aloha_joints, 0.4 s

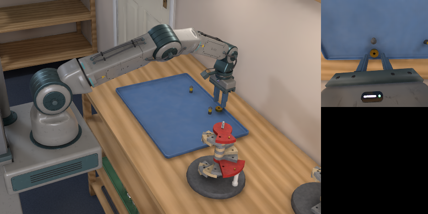R joints 6 69 25 53 -26 62 13, 744 54 51, 0 0 -100, -5 100 0, 38. Torso joints 556. Base. Camera -186 -1152 1024, 40 73 -56, 89 -46 3
[0.105, 1.212, 0.437, 0.924, -0.462, 1.086, 0.232, 0.34, 0.556, 0.000, 0.000, 0.000]

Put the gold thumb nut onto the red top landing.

[0.103, 1.218, 0.436, 0.922, -0.463, 1.082, 0.231, 0.34, 0.556, 0.000, 0.000, 0.000]
